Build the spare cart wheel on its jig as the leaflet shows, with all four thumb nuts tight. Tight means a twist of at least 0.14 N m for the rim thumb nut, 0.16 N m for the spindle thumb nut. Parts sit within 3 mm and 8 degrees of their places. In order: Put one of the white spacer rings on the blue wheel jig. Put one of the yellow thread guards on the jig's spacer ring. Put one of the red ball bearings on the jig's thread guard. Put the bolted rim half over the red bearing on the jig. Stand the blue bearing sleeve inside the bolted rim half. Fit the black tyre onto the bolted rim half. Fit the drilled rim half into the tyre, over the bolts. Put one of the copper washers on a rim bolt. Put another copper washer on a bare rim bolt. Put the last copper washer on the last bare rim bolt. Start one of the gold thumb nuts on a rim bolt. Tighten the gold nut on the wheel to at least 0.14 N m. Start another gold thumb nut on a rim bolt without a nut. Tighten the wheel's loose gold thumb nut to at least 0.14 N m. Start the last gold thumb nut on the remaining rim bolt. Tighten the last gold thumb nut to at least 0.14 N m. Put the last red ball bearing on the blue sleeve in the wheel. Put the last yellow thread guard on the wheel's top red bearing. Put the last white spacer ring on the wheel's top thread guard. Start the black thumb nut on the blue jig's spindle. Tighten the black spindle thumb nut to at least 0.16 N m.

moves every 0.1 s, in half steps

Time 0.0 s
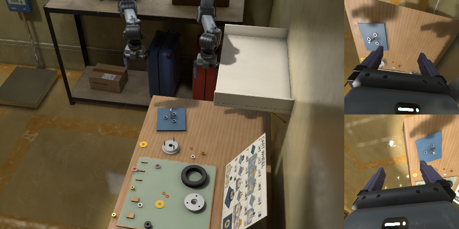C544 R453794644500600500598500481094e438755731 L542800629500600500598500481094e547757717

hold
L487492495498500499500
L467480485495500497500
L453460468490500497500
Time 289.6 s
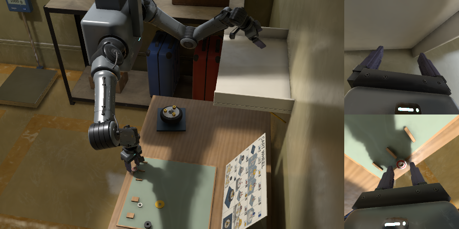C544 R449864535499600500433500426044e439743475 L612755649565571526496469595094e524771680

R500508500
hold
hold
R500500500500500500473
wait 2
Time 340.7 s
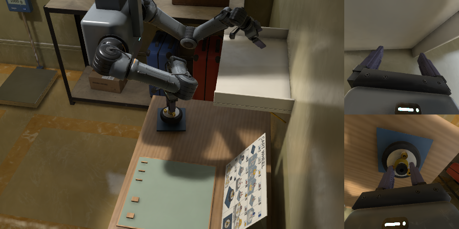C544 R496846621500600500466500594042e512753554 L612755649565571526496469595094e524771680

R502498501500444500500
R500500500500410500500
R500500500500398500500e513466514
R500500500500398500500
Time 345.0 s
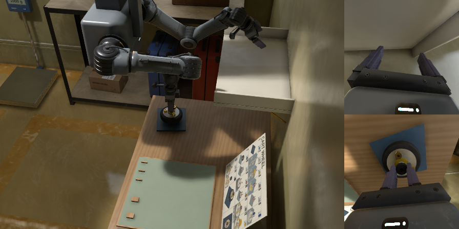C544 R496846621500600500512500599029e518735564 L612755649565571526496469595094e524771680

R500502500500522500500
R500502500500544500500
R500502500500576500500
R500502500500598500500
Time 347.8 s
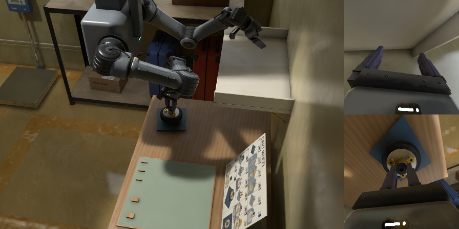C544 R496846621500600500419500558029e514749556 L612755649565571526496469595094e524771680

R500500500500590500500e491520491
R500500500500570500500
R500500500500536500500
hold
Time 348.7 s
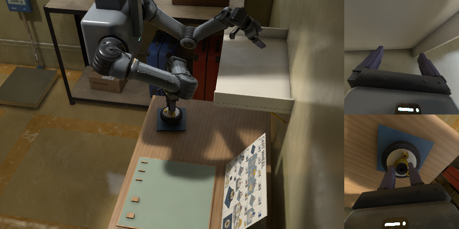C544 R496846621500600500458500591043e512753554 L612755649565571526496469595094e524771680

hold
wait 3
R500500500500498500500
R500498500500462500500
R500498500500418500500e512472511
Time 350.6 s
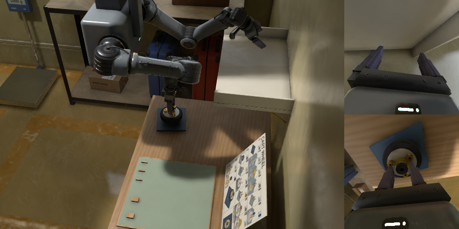C544 R496846622500600500489500401043e517739562 L612755649565571526496469595094e524771680

R500500500500392500500e499504497
R500500500500392500500e500500500
R500500500500392500500e502496501
R500500500500392500500e503490504
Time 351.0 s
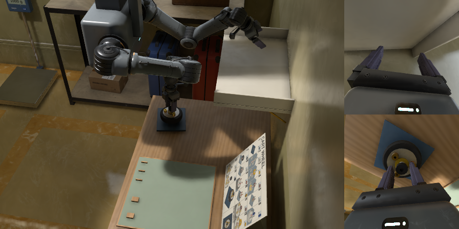C544 R496846622500600500566500425043e517738562 L612755649565571526496469595094e524771680

R500500500500390500500e501498498
R500500500500390500500e499502497
R500500500500392500500e499504497
R500500500500392500500e499504497
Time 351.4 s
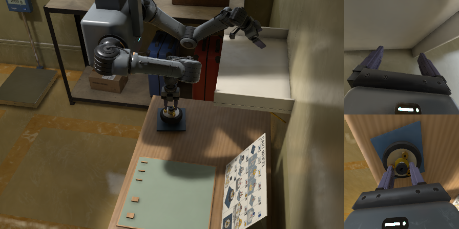C544 R496846622500600500600500498043e517738562 L612755649565571526496469595094e524771680

R500500500500392500500e500500500
R500500500500392500500e501500498
R500500500500392500500e501500498
R500500500500392500500e500498500
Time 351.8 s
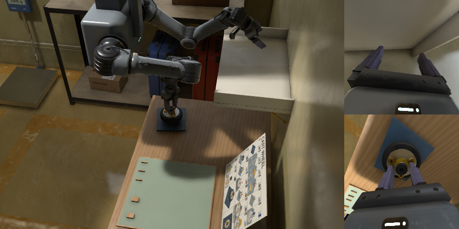C544 R496846622500600500569500573043e517738562 L612755649565571526496469595094e524771680

R500500500500400500500
R500500500500414500500
R500500500500446500500
R500500500500480500500
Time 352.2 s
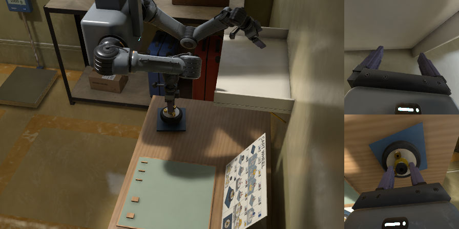C544 R497846621500600500516500599043e518734564 L612755649565571526496469595094e524771680

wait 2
R500500500500500500460
R500500500500500500460
R500500500500500500460
hold
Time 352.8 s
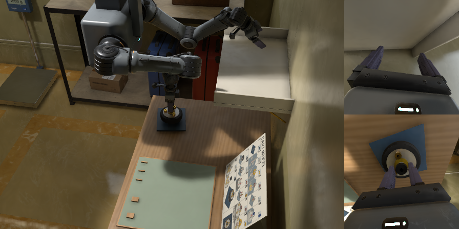C544 R496846622500600500512500599037e518734564 L612755649565571526496469595094e524771680

R500500500500500500463
hold
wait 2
R502500501500506500500
R502502501500522500500
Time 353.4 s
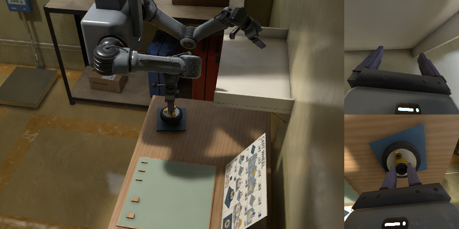C544 R496846621500600500514500599030e518734564 L612755649565571526496469595094e524771680

R502502501500546500500
R502502501500576500500
R502502501500598500500
R500502500500606500500
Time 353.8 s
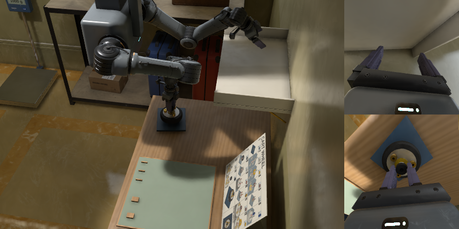C544 R496846621500600500554500584030e517740561 L612755649565571526496469595094e524771680

R500502500500606500500
R500502500500606500500
R500502500500606500500
R500502500502606501500e491526486
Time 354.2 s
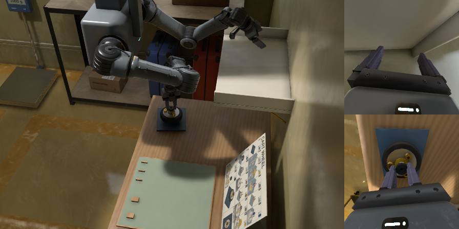C544 R496846622500600500600500509030e514748557 L612755649565571526496469595094e524771680

R500502500500606500500e496514491
R500502500500606500500e498504499
R500502500500606500500e500500500
R500502500500606500500e503494504
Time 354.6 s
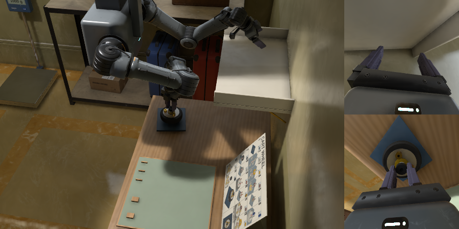C544 R497846622500600500575500434030e514749556 L612755649565571526496469595094e524771680

R500502500500606500500e500502500
R500502500500606500500e500500500
R500502500500606500500e499502497
R500502500500606500500e500498500
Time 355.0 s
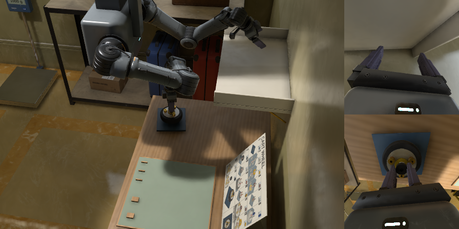C544 R497846621500600500504500400030e514749556 L612755649565571526496469595094e524771680

R500502500500606500500e499504497
R500502500500606500500e500500500
R500500500501606498500e499504497
R500500500500606500500e500500500
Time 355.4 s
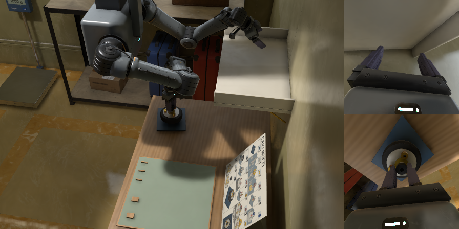C544 R497846621500600500431500428030e514749556 L612755649565571526496469595094e524771680

R500500500500606500500e499504497
R500500500500606500500e500498500
R500500500500606500500e500498500
R500500500501604498500e502496501
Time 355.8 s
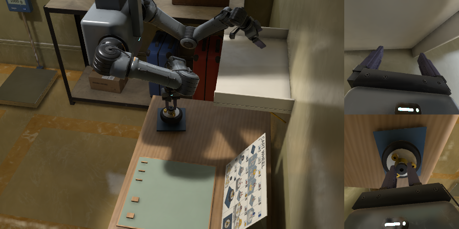C544 R496846621500600500400500501030e514749556 L612755649565571526496469595094e524771680

R500500500501606498500e501500498
R502500501500606500500e502496501
R502500501500602500500
R502500501500592500500
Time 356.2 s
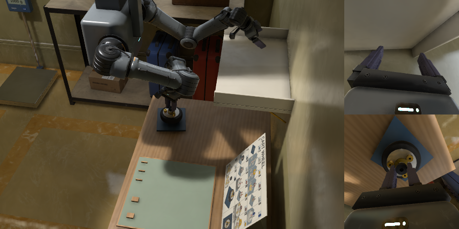C544 R496846621500600500431500572030e513750556 L612755649565571526496469595094e524771680

R502500501500570500500e493518492
R502500501501536498500
hold
hold
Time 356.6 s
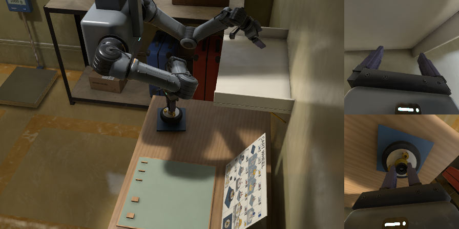C544 R496846621500600500458500591030e512753554 L612755649565571526496469595094e524771680

R502500501500500500514
R502500501500500500512
hold
hold
R500500500
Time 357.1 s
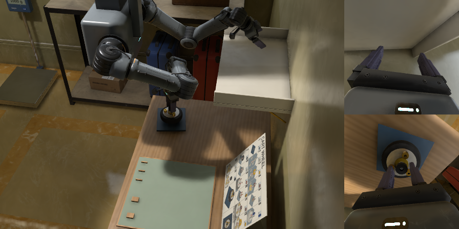C544 R497846622500600500458500591042e512752554 L612755649565571526496469595094e524771680

hold
hold
hold
R500500500500496500500
R500500500500462500500
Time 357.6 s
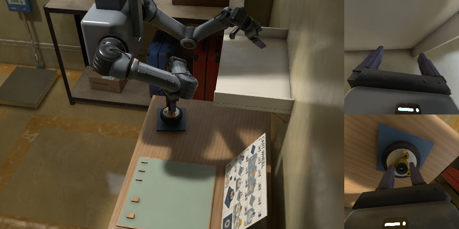C544 R497846621500600500453500588042e512752554 L612755649565571526496469595094e524771680

R500500500500418500500
R500500500500396500500e513466518
R500500500500392500500
R500498500500392500500
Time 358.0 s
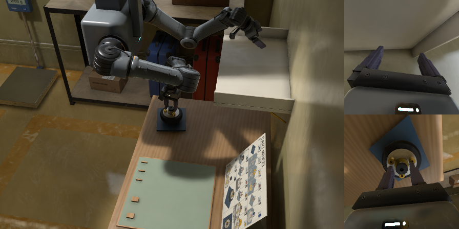C544 R497846622500600500405500530042e515746557 L612755649565571526496469595094e524771680

R500498500500392500500e511460522
R500500500500392500500
R500500500500392500500e504480514
R500500500500392500500e502492505
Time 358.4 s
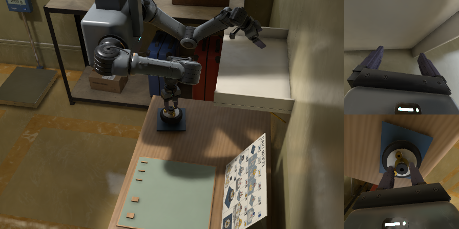C544 R497846621500600500414500450042e517739561 L612755649565571526496469595094e524771680

R500500500500392500500e500500500
R500500500500392500500
R500500500500392500500e500500500
R500500500500390500500e499504497
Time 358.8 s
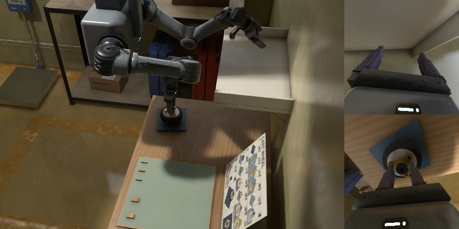C544 R497846622500600500479500402042e517738562 L612755649565571526496469595094e524771680

R498500499500392500500e500500500
R500500500500392500500e500500500
R502500501500392500500e500500500
R501500498500392500500e499502497
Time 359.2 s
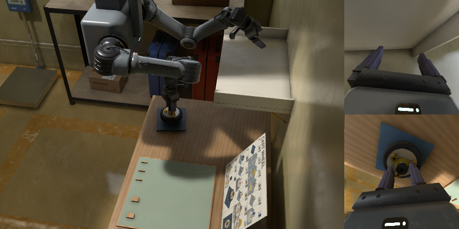C544 R497846622500600500558500418042e517738562 L612755649565571526496469595094e524771680

R500500500500390500500e499504497
R500500500500392500500e500500500
R500500500500392500500e501500498
R500500500500390500500e502496501
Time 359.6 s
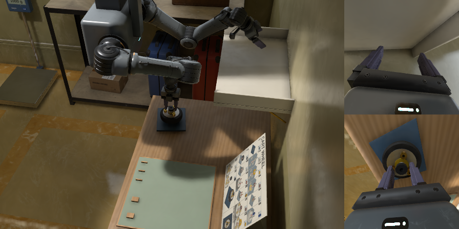C544 R497846621500600500599500488042e517739562 L612755649565571526496469595094e524771680

R500500500500392500500e499504497
R500500500500392500500e499502497
R500500500500392500500e501498498
R500500500500390500500e501500498
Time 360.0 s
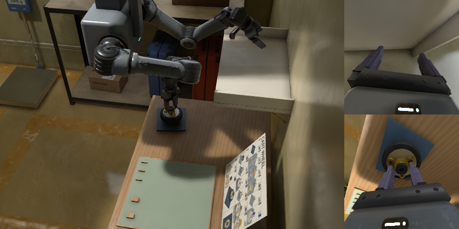C544 R497846622500600500576500565042e517739562 L612755649565571526496469595094e524771680

R500500500500392500500e502494501
R500500500500402500500
R500500500500414500500
R500500500499444502500
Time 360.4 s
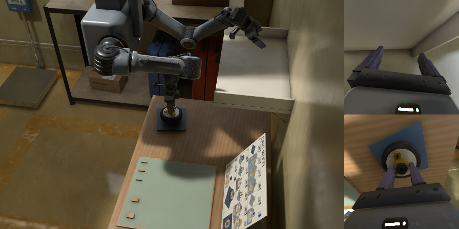C544 R497846621500600500516500599042e517735564 L612755649565571526496469595094e524771680

hold
R502500501500498500500
hold
R500500500500500500460
R500500500500500500460
R500500500500500500460
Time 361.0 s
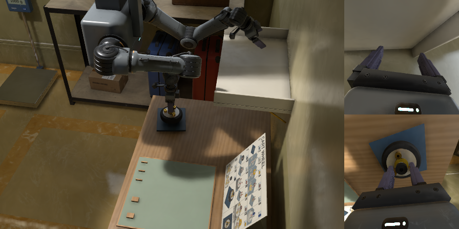C544 R497846622500600500512500599042e518734565 L612755649565571526496469595094e524771680

hold
R500500500500500500460
hold
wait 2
R500500500500502500500
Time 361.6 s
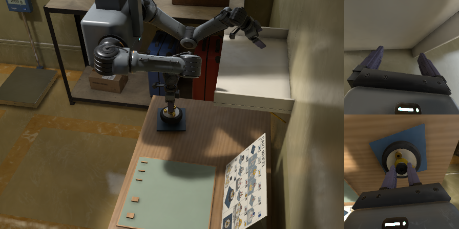C544 R497846621500600500512500599031e518734565 L612755649565571526496469595094e524771680

R500500500500514500500
R500502500500530500500
R500502500500560500500
R500502500500590500500
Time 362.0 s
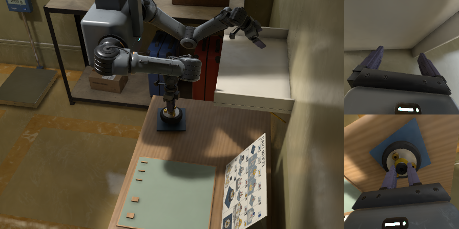C544 R497846621500600500545500589031e517737563 L612755649565571526496469595094e524771680

R500502500500602500500
R500502500500606500500
R500502500500606500500
R500502500500606500500
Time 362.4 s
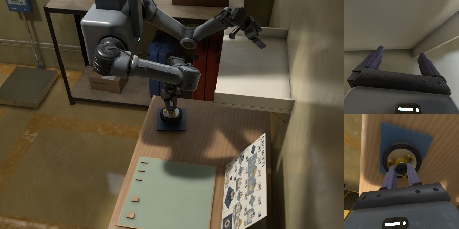C544 R497846621500600500595500530031e515745558 L612755649565571526496469595094e524771680

R500502500500608500500
R500502500500608500500e493520492
R500502500500606500500e496508498
R500502500500606500500e501498503
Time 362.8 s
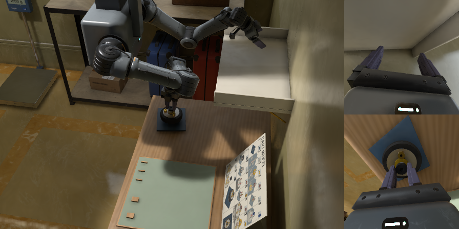C544 R496846621500600500587500451031e514749556 L612755649565571526496469595094e524771680

R500502500500606500500
R500502500500606500500e499500502
R500502500500606500500e499500502
R500502500500606500500e501498503
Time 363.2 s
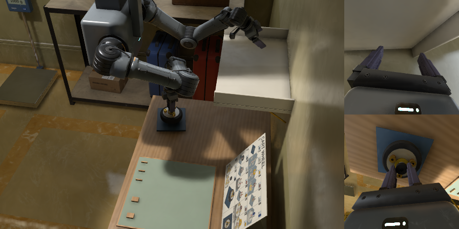C544 R496846621500600500525500403031e514749556 L612755649565571526496469595094e524771680

R500502500500606500500e498504499
R500502500500606500500e500500500
R500502500500606500500e498504499
R500502500500606500500e501500503
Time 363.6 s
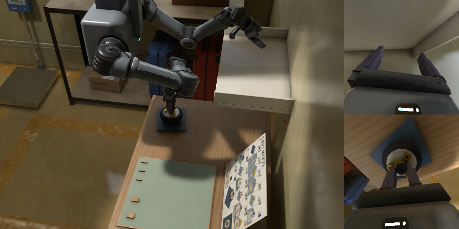C544 R496846621500600500447500415031e513750556 L612755649565571526496469595094e524771680

R500502500500606500500e501498503
R500500500500606500500e501498503
R500500500500606500500e500500500
R500500500500606500500e500500500
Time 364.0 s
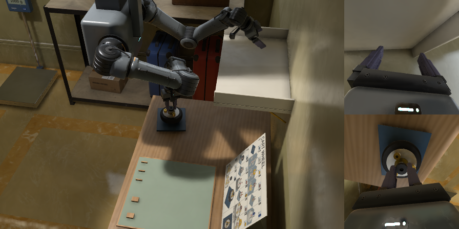C544 R496847622500600500402500480031e514749556 L612755649565571526496469595094e524771680

R500500500500606500500e498502499
R500500500500606500500e498504499
R500500500500606500500e499502497
R500500500500604500500e501500498
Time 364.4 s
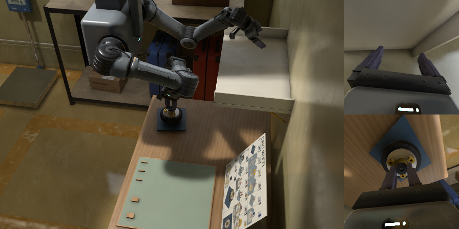C544 R497847622500600500418500557031e513750556 L612755649565571526496469595094e524771680

R500500500500596500500
R500500500500584500500e493518492
R500500500500554500500
R500500500500520500500
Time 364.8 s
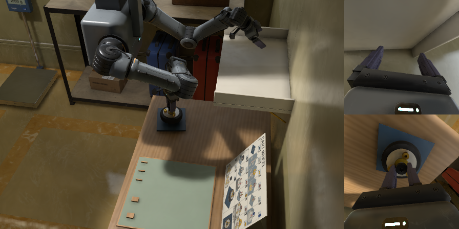C544 R497847621500600500456500590031e512752555 L612755649565571526496469595094e524771680

hold
hold
R500500500500500500514
R500500500500500500511
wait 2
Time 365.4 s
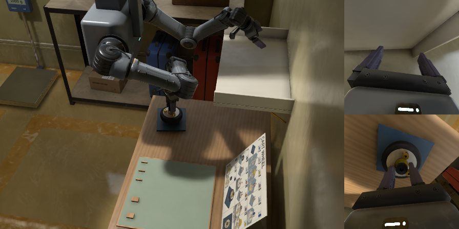C544 R497847621500600500457500590045e512753555 L612755649565571526496469595094e524771680

hold
hold
hold
hold
R500500500500484500500
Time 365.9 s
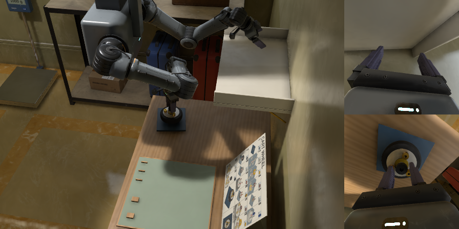C544 R497847621500600500456500590042e512753555 L612755649565571526496469595094e524771680

R500500500500440500500
R500500500500406500500e514466512
R500500500500394500500
R500500500500392500500
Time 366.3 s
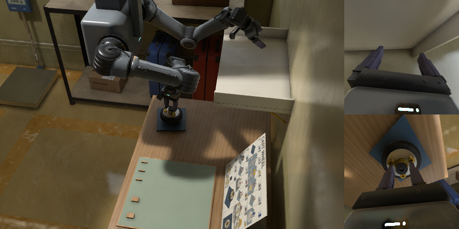C544 R497847622500600500408500540042e515747557 L612755649565571526496469595094e524771680

R500500500500390500500
R501500498500392500500e511460522
R500500500500392500500
R500498500500392500500e502486508
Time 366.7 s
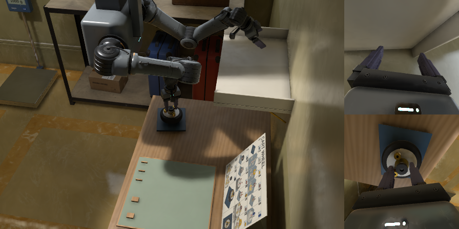C544 R497847622500600500409500459042e517739562 L612755649565571526496469595094e524771680

R500498500500392500500e499502497
R501500498500392500500e500500500
R500500500500390500500e500500500
R500500500500392500500e499500502
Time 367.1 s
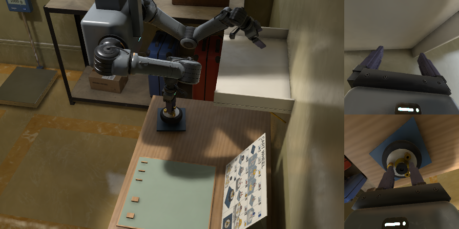C544 R496846622500600500459500409042e517739561 L612755649565571526496469595094e524771680

R500500500500392500500e500500500
R500500500500392500500e498506499
R500500500500392500500e500500500
R500500500500392500500e499502502
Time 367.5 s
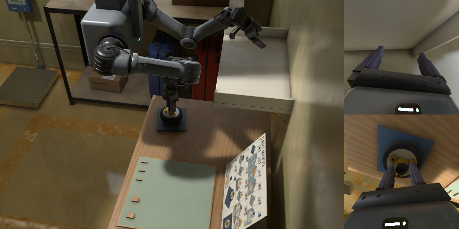C544 R497847621500600500549500413042e517739562 L612755649565571526496469595094e524771680

R500500500500392500500e500500500
R500500500500392500500e501500498
R500500500500390500500e499504497
R500500500500390500500e501498498
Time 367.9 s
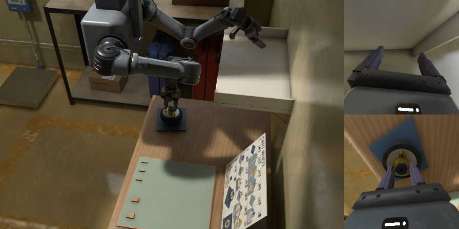C544 R496847621500600500598500478042e517740561 L612755649565571526496469595094e524771680

R500500500500392500500e501498498
R500500500500392500500e500500500
R500500500500392500500e501498498
R500500500500392500500e501496503
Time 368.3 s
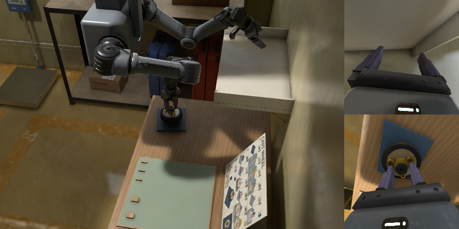C544 R497847621500600500588500548042e517739562 L612755649565571526496469595094e524771680

R500500500500392500500e501496503
R500500500500396500500
R500500500500406500500
R500500500500428500500
